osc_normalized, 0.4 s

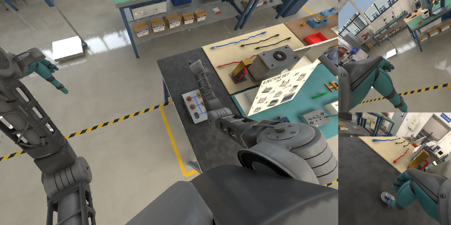R 495 -566 55, 0 0 -100, -14 -99 0, 29, tips 15 25 124, 24 69 125, 6 69 125, -10 40 66. L 642 154 478, 0 0 -100, -100 0 0, 96, tips 15 12 123, 21 -106 124, 4 -106 125, -13 -107 122. Base. Camera 202 -31 835, 25 -18 -95, -59 -81 0

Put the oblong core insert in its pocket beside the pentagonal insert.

[0.011, 0.001, -0.014, 0.000, 0.000, 0.000, 0.39, 0.000, 0.000, 0.000, 0.000, 0.000, 0.000, 0.000, 0.000, 0.000, 0.000, 0.000, 0.000, 0.000, 0.000, 0.000, 0.000, 0.000, 0.000, -1.00, 0.000, 0.000, 0.000, 0.000, 0.000, 0.000, 0.000, 0.000, 0.000, 0.000, 0.000, 0.000, 0.000, 0.000, 0.000]
